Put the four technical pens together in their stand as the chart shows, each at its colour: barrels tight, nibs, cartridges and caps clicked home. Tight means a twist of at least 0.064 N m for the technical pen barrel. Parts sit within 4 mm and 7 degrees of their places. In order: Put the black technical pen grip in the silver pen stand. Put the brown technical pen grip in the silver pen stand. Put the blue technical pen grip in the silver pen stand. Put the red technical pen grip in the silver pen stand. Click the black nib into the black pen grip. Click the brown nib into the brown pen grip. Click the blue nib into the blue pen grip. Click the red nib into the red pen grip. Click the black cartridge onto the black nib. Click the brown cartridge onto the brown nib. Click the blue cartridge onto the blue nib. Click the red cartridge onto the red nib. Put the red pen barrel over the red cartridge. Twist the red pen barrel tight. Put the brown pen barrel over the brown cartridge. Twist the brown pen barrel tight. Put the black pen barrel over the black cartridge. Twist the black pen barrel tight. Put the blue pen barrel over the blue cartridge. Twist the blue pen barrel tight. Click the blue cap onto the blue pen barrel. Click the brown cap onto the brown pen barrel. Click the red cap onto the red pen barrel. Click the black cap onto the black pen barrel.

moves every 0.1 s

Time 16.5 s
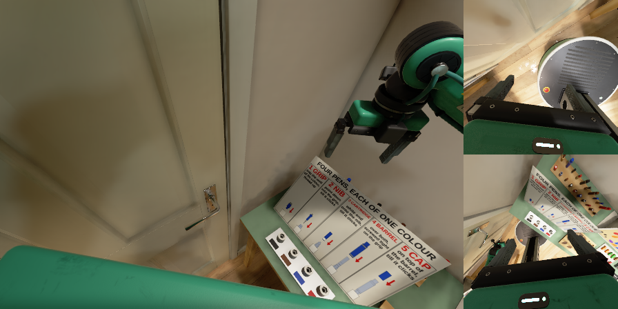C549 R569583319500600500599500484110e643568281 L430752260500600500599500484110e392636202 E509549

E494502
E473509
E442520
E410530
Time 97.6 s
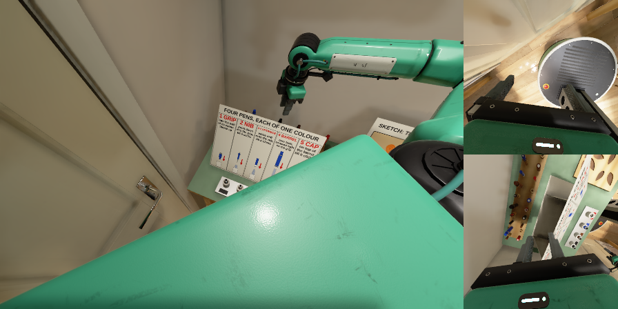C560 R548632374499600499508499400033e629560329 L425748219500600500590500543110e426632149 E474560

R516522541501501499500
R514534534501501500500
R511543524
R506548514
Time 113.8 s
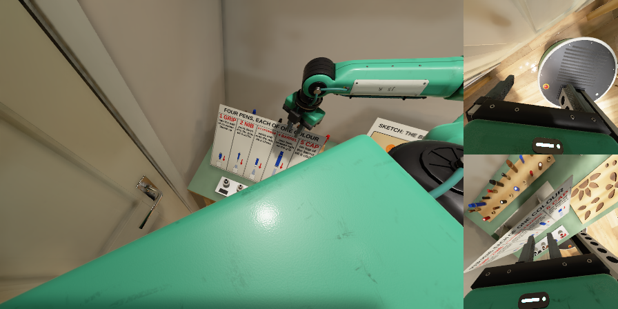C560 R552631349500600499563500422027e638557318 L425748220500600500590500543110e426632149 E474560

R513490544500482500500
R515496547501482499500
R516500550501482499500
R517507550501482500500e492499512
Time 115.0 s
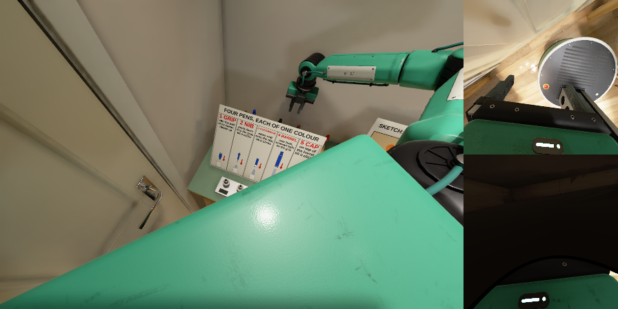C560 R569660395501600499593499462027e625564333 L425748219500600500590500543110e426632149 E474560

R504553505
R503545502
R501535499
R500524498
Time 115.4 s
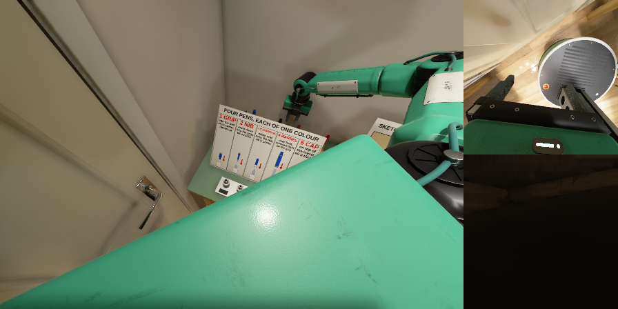C560 R570681397501600499592499462027e619572337 L425748219500600500590500543110e426632149 E474560

R499517497
R499510498
R499506498
hold
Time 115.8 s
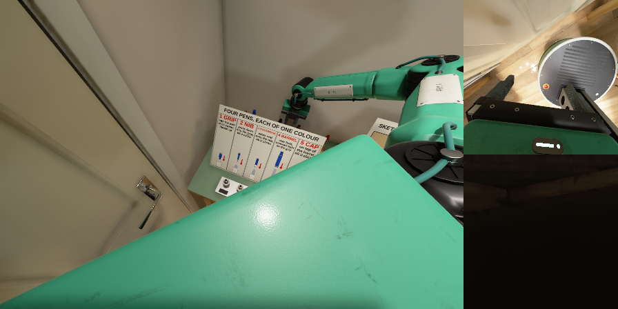C560 R570685397501600500592499462027e617575338 L425748219500600500590500543110e427632149 E474560

hold
hold
hold
R499499499
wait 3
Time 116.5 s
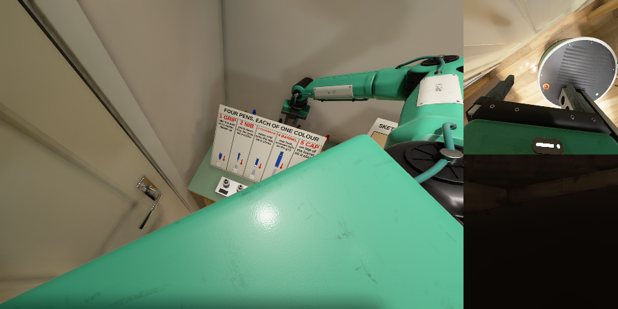C560 R570685397501600500592499462027e617575338 L425748219500600500590500543110e427632149 E474560

R500501498
R499504498
R499507498
R499508499
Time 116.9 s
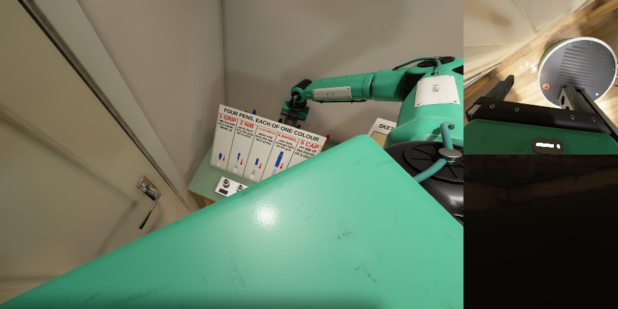C560 R570688397501600500592499462027e616576338 L425748219500600500590500543110e427632149 E474560

R499507499
R499505499e496501504
R499502499
R499500499
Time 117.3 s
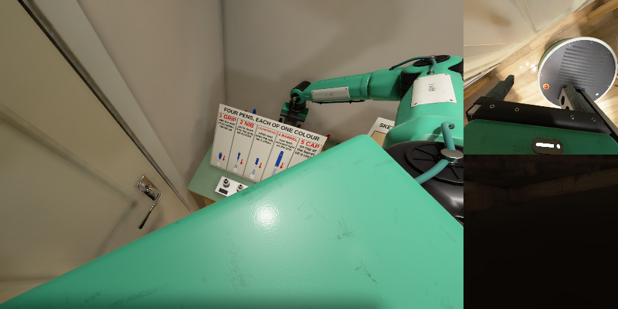C560 R570689397501600500592499462027e615576340 L425747219500600500590500543110e426632148 E474560

hold
R500499499500500500474
hold
hold
hold
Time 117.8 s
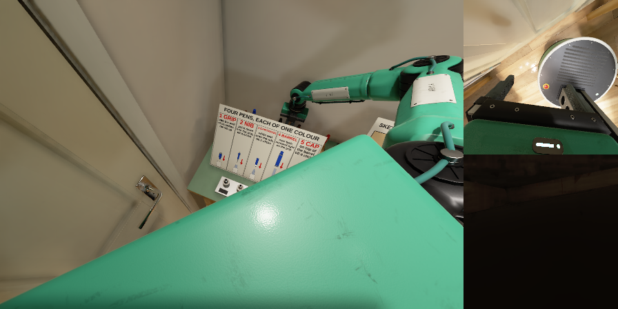C560 R570689397501600500592499462011e615576340 L425747219500600500590500543110e426632148 E474560

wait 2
R499495499
R499490499
R500483499
R500477499
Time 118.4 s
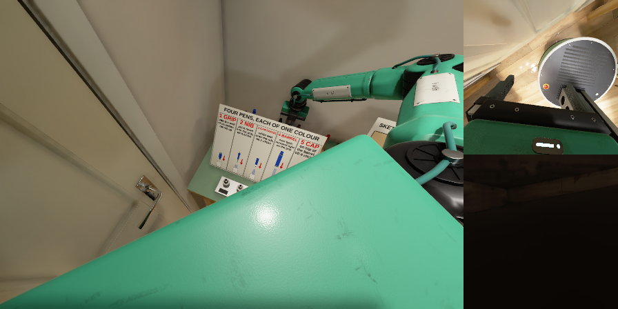C560 R570687397501600500592499462011e616574339 L425747219500600500590500543110e426632148 E474560

R500469498
R499462497
R497454496
R495448494
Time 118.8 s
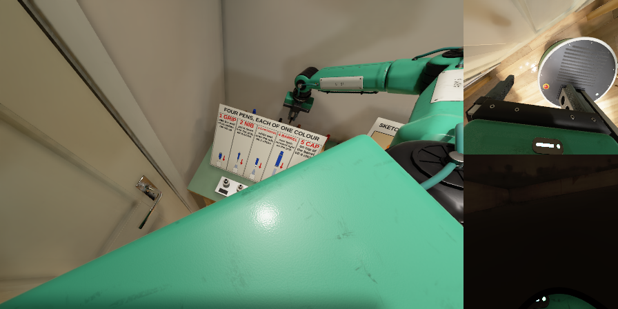C560 R570674396501600500592500462011e622568335 L425747219500600500590500543110e426632148 E474560

R494445493
R493445492e512481490
R492445491
R490445490
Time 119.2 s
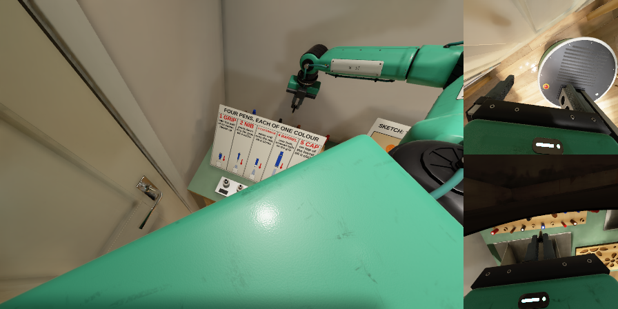C560 R567649394501600500592500462011e627561331 L425748219500600500590500543110e426632149 E474560

R487448487499502500500
R483452484499504500500
R476456480500506500500
R470460476500507500500
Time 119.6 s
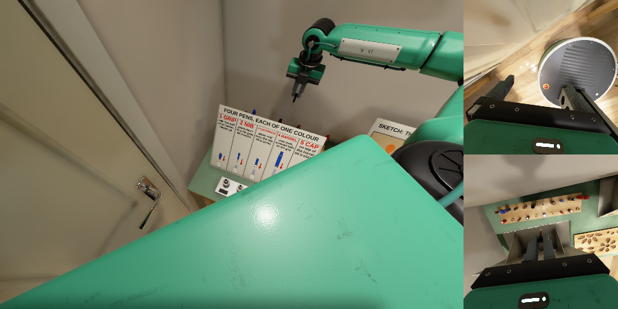C560 R560629387500600500590500457011e630558328 L425748219500600500590500543110e426632149 E474560

R466467473500509500500
R463474470499511500500
R460483466499513500500e488496514
R458491463500514500500e485497516
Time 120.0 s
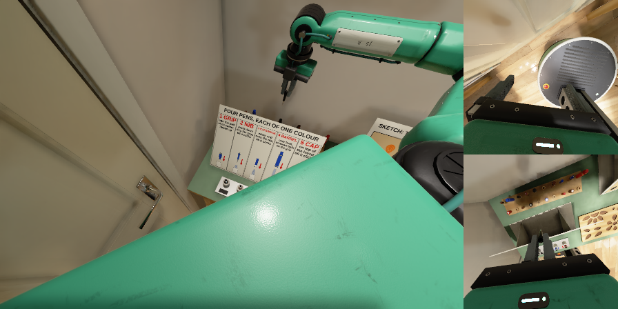C560 R547618378500600500584500446011e626556332 L425748219500600500590500543110e426632149 E474560

R457498463500515500500e482500519
R457504463500516501500e477503521
R458510465500517501500e474505522
R459514465500518500500e470507524
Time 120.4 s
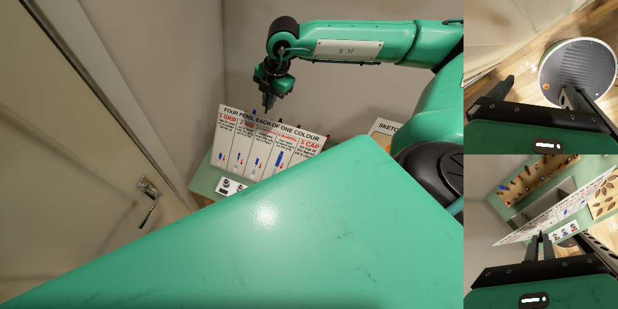C560 R527619361500600500567500426011e617557341 L425748219500600500590500543110e427632149 E474560

R460520465499519500500e468510524
R462524466500519501500
R464527467500518501500
R467531467500517500500
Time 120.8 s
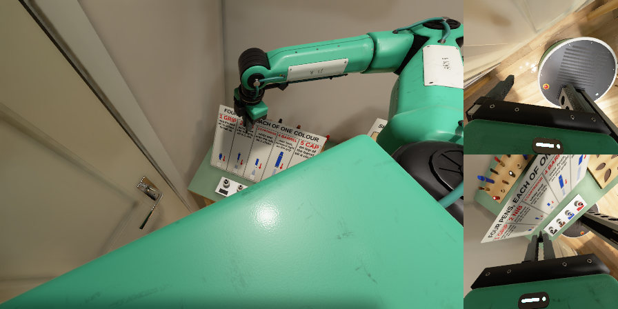C560 R511630347500600500545500411011e603563350 L425748219500600500590500543110e427632149 E474560

R471534469500516500500
R474538470500515501500e467525512
R479540472500513501500e470526508
R482541474500511500500
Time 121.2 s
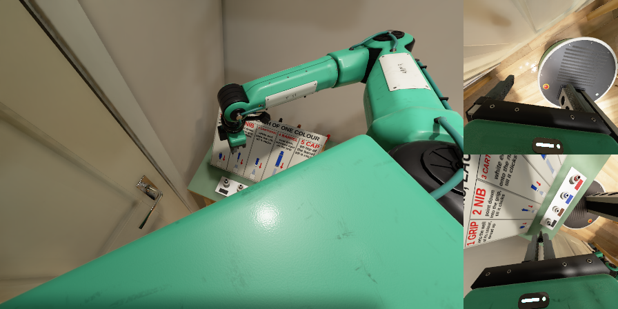C560 R500644335500600499525499403011e589572356 L426747219500600500590500543110e427632148 E474560

R485543475500509500500
R487545477500508501500
R491540484501506501500
R496533491
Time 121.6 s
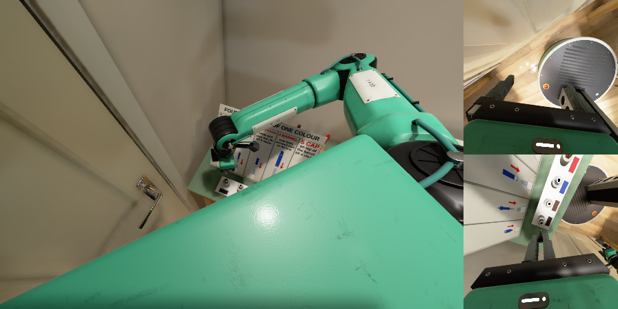C560 R494663326500600499513499401011e579586355 L426747219500600500590500543110e427632149 E474560

R499525496500501500500
R500517499
R501509499
R501505500
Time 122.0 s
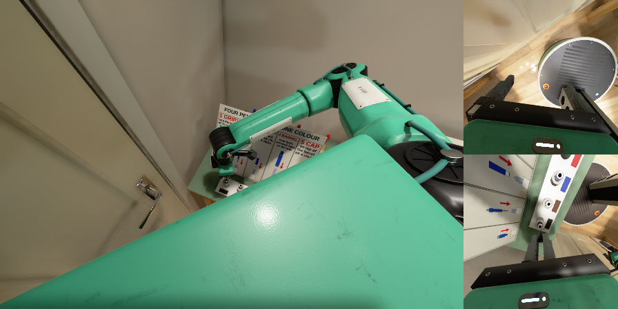C560 R494671325500600499512499401011e578590354 L425747219500600500590500543110e427632149 E474560

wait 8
R501500499
hold
hold
hold
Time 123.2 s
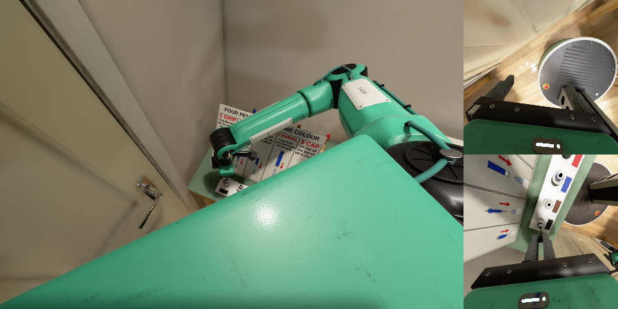C560 R494672326500600499512499401011e578591354 L425747219500600500590500543110e427632149 E474560

R500501500500500501500
R500504501501500502500
R500507501501500502500
R500510499
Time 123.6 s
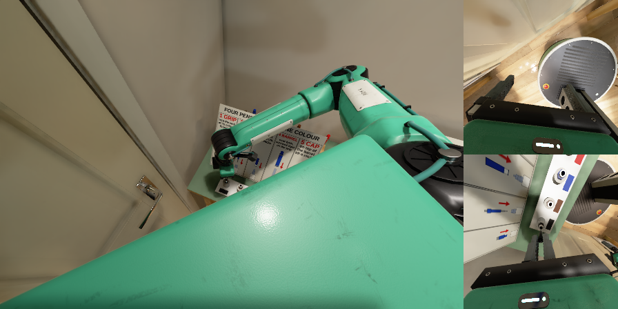C560 R494674326498600500512500401011e579591353 L425747219500600500590500543110e427632149 E474560

R500511499500500501500
R500512499
R500512499
R500512499
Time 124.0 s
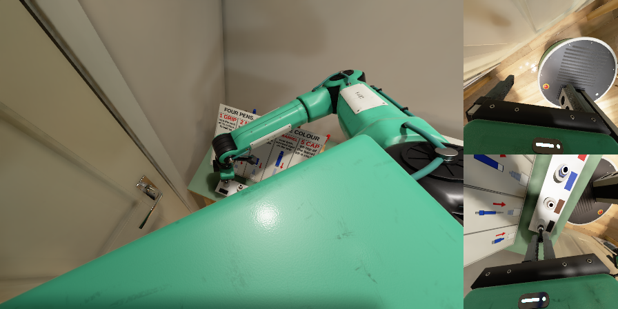C560 R494679326498600500512500401011e579594352 L425747219500600500590500543110e427632149 E474560

R500511500
R500509500
R500507499
R500506499
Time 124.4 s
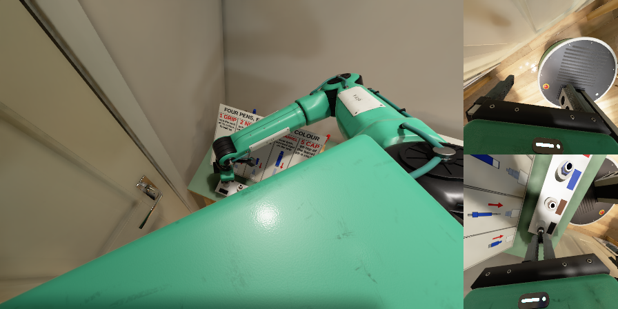C560 R494683326498600500512500401011e578596351 L425747219500600500590500543110e427632149 E474560

R501505499
R501504499
R500503499
R500504499
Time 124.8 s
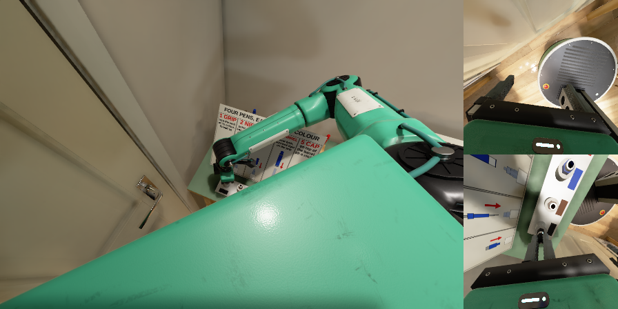C560 R493685326498600500512500401011e578597351 L425747219500600500590500543110e427632149 E474560

R500504499
R500504500
R501504500
R501504499
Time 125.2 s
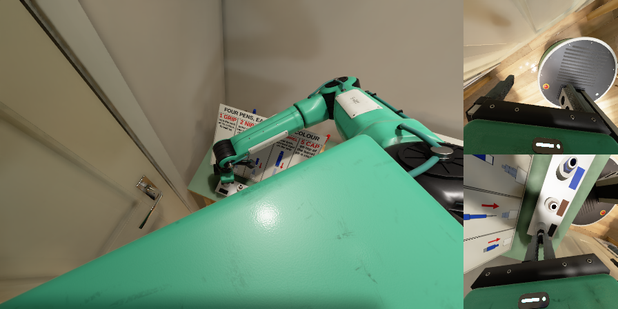C560 R494688326498600500513500401011e577598351 L425747219500600500590500543110e427632149 E474560

R501504499
R500504499
R500505499
hold
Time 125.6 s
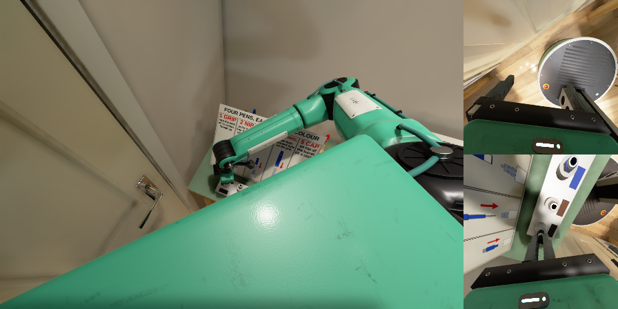C560 R493688327498600500513500401011e577599351 L425747220500600500590500543110e427632149 E474560

R501504499
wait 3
R501503499
hold
hold
R501504499
hold
hold
R501502500
R501500500500500500514
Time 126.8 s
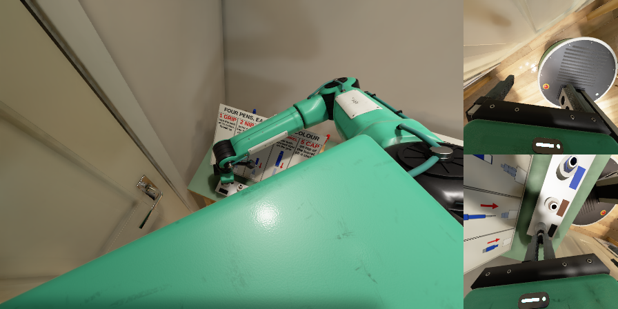C560 R493688327498600500513500401011e577599351 L425747220500600500590500543110e427632149 E474560

R501500500500500500508
hold
R501498498500500499500
R502496498500500498500
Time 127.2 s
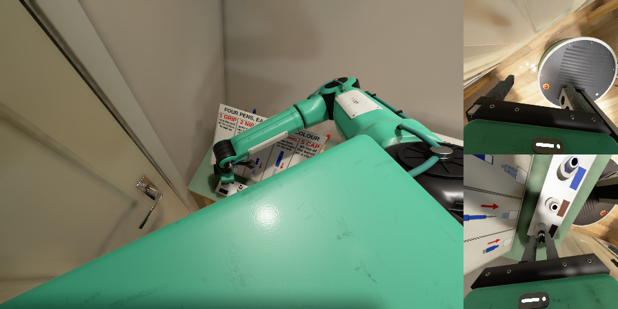C560 R494688326498600500513500401019e577598350 L425747219500600500590500543110e427632148 E474560

R501495499
R501496499
R501497499
hold
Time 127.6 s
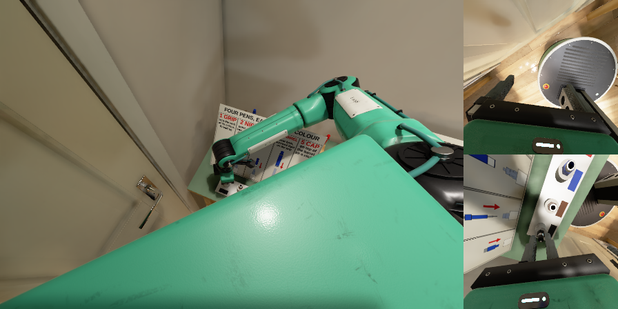C560 R494686326500600500513500401019e577598351 L425747219500600500590500543110e427632149 E474560

hold
R500500500500500500481
hold
hold
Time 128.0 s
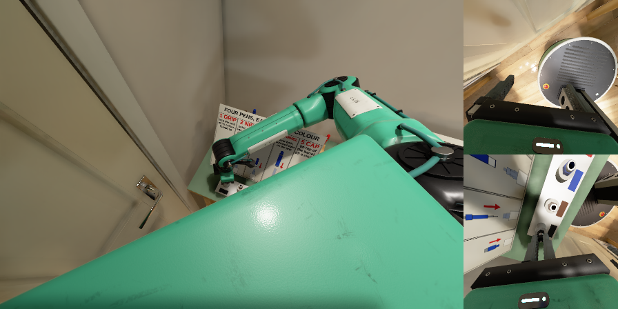C560 R494687326500600500513500401011e577598351 L425747219500600500590500543110e427632149 E474560

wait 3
R501500499
R501502499
R501504499
R500505499
hold
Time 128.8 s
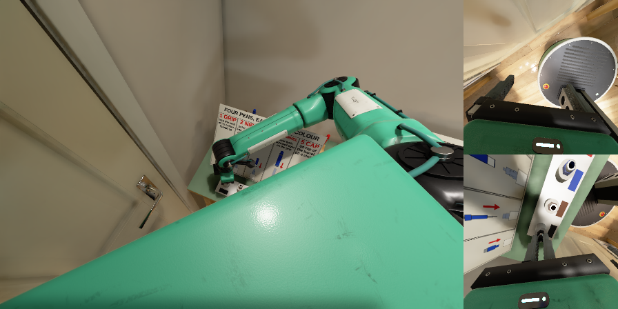C560 R494687326500600500513500401011e577598351 L425747220500600500590500543110e427632149 E474560

hold
hold
R501504499
hold
R501503499
hold
R501504499
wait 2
R500499500
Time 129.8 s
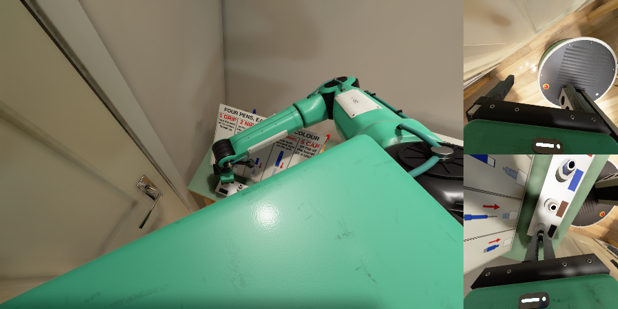C560 R494687326500600500513500401011e577598351 L425747220500600500590500543110e427632149 E474560

hold
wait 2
R501499499500500500500
hold
hold
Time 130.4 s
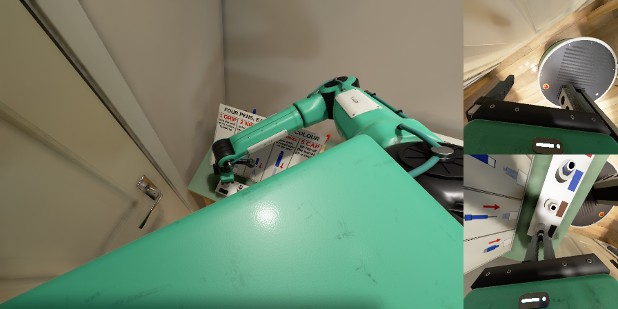C560 R494687326500600499513499401011e577598351 L425747219500600500590500543110e427632149 E474560

hold
R501502499500500500517
R501503500
R501497500501500500500
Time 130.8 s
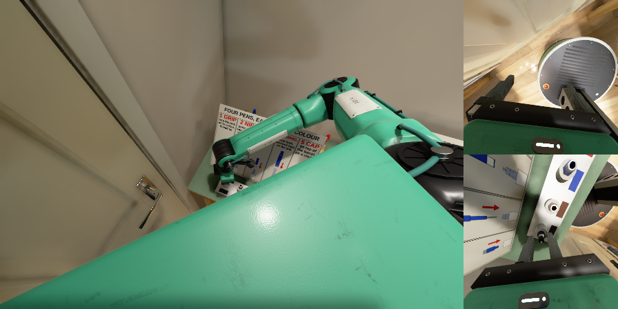C560 R494688326500600499513499401028e577598351 L425747219500600500590500543110e427632149 E474560

R501488500
R500479500
R500472503500499500500
R503463511500496500500
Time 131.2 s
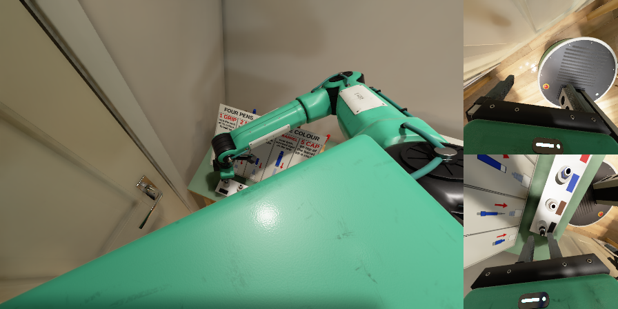C560 R494680327500600500513500401028e578595352 L425747219500600500590500543110e427632149 E474560

R506457520500493499500
R509454527500491499500
R509453529500490500503
R510454530500490500500e518465504
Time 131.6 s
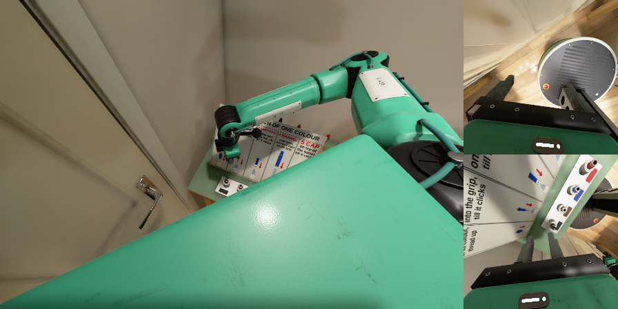C560 R498659339500600500527500404031e585582354 L425747219500600500590500543110e427632148 E474560

R510455530500489500496e516466503
R509457532500488499500
R508460534500487499500
R506462538500486500500
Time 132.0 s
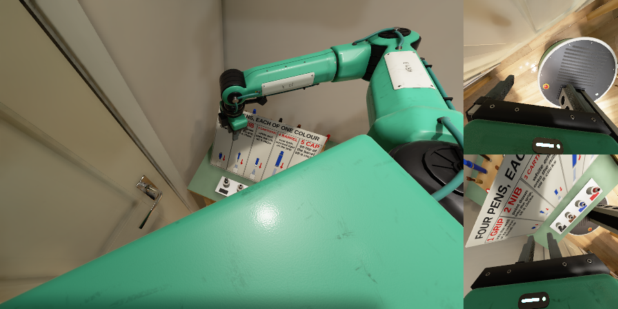C560 R501641353501600500544500410027e591570355 L425747219500600500590500543110e427632149 E474560

R505467541500484499500
R503473544500483499500
R502480545501482499500
R504486546501482499500
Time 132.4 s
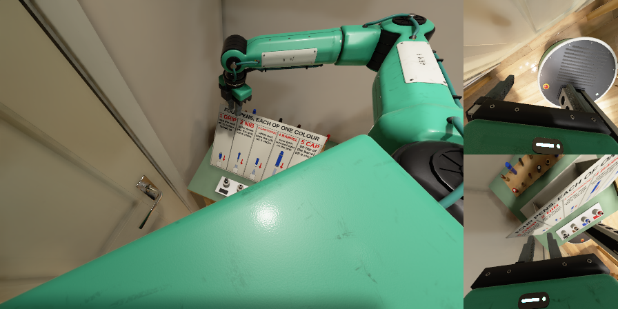C560 R503631372501600500565499424027e593563355 L425747219500600500590500543110e427632148 E474560

R506490547501482499500
R510497548502482499500
R513503549503482499500
R516510550503483499500e495499502
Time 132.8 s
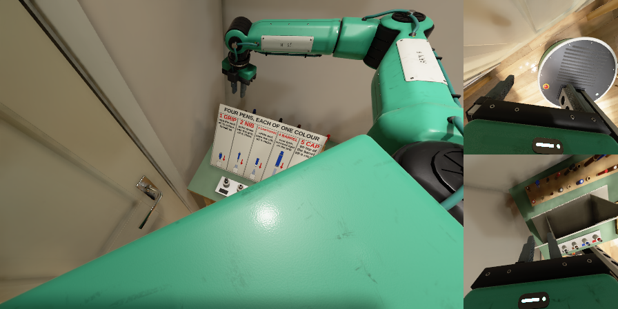C560 R507631393503600503582500443027e591562356 L425747219500600500590500543110e427632148 E474560

R517515548502485498500
R518522544502487499500
R517529540503489499500
R515538532503492499500
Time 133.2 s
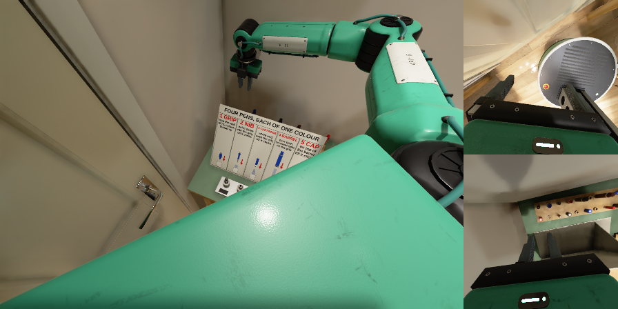C560 R514641412503600506591499459027e588564357 L425747219500600500590500543110e427632148 E474560

R512545525502495500500
R509550518501498500500
R506551514
R504553509
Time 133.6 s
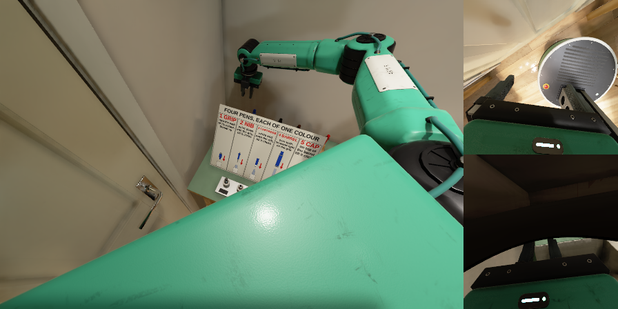C560 R518662420504600506592499461027e582574357 L425747219500600500590500543110e427632148 E474560

R503553505
R502546502
R501535500
R500525498
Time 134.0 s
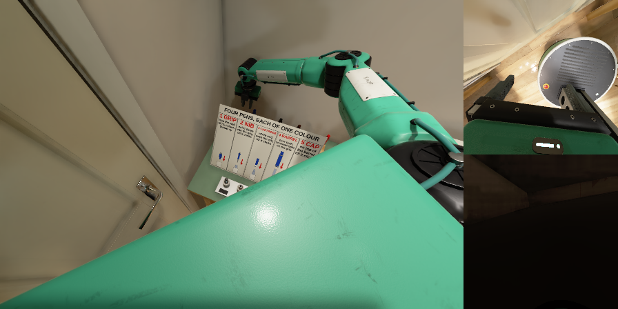C560 R519680421504600507592499461027e576584356 L425747219500600500590500543110e427632148 E474560

R500517498
R500511499
R499505499
hold
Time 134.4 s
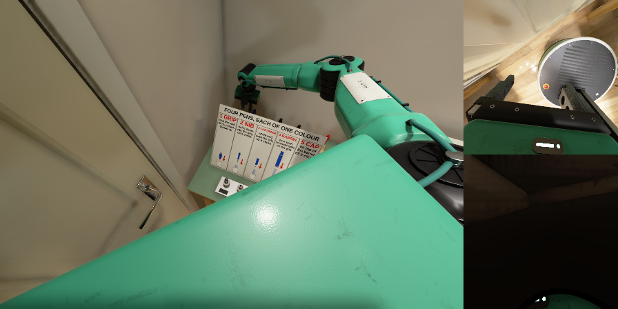C560 R519685421503600507592499461027e573587356 L425747219500600500590500543110e427632148 E474560

hold
R500499499
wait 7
R499501499
R499504499500499500500
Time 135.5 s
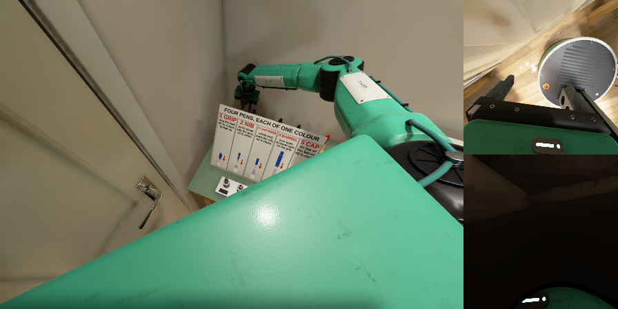C560 R519685421503600507592500461027e573587356 L425747219500600500590500543110e427632148 E474560

R499507499
R500507499
R501506499
R501505499
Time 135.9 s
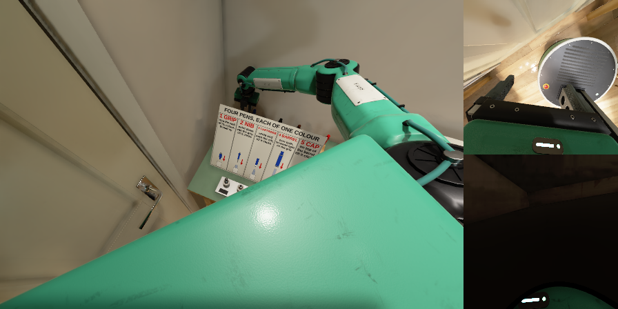C560 R519688421503600507593499462027e571589356 L426747219500600500590500543110e427632148 E474560

R500503499
R500502499
hold
hold
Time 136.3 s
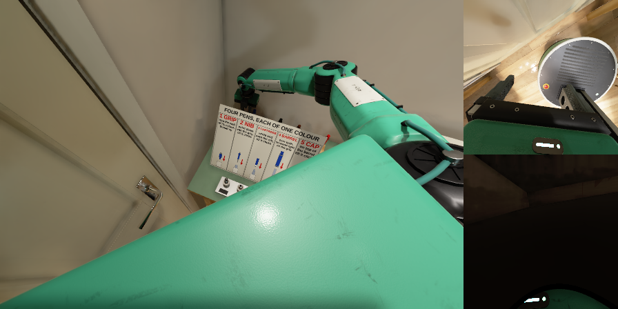C560 R519690421503600507593499462027e571590355 L425747219500600500590500543110e427632148 E474560

R500499499500500500473
hold
hold
hold
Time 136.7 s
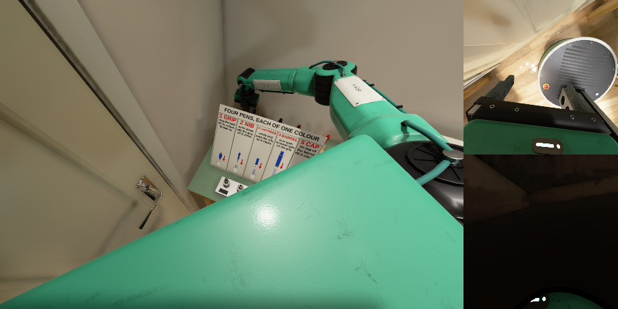C560 R519690421503600507593499462011e570590356 L425747219500600500590500543110e427632148 E474560

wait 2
R500495499
R500490499
R501483499
R501477499
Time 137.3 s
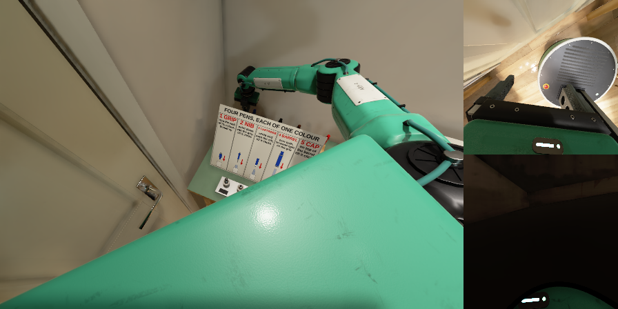C560 R519687421503600507593499462011e572588356 L425747219500600500590500543110e427632148 E474560

R500469499
R499462497
R499453495e516473504
R498448492
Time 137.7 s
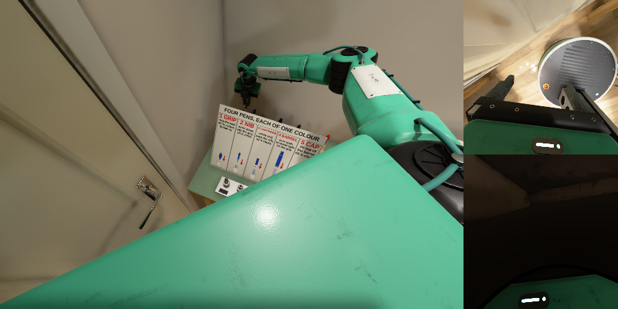C560 R518674420503600507593500462011e579579357 L425747219500600500590500543110e427632148 E474560

R497446489
R498447487
R498446486
R498446485500501500500
